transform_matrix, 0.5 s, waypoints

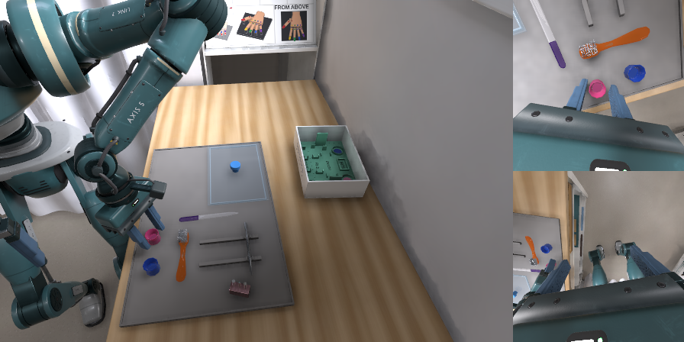R 413 54 177, 0 0 -100, 0 -100 0, 110. L 344 259 32, 19 15 -97, 64 -77 0, 40. Base. Camera 737 307 565, -62 33 -72, 46 89 1
right matrix: 1.000 0.000 0.000 0.413 0.000 -1.000 0.000 0.054 0.000 0.000 -1.000 0.177; gripper: 0.110
left matrix: 0.746 0.639 0.188 0.344 0.620 -0.769 0.152 0.259 0.242 0.003 -0.970 0.032; gripper: 0.040
base: 0.000 0.000 0.000

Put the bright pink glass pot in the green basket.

left matrix: 0.746 0.639 0.188 0.344 0.621 -0.769 0.152 0.260 0.242 0.003 -0.970 0.040; gripper: 0.024
